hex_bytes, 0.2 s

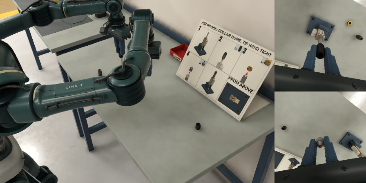R -10 592 853, 0 100 0, -97 0 24, 18. L -117 619 1064, 0 100 0, -66 0 75, 18. Base. Camera 850, -4 62 78, 100 7 0

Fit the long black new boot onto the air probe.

800800800800800800FFF80280081F800800800FF9800800800
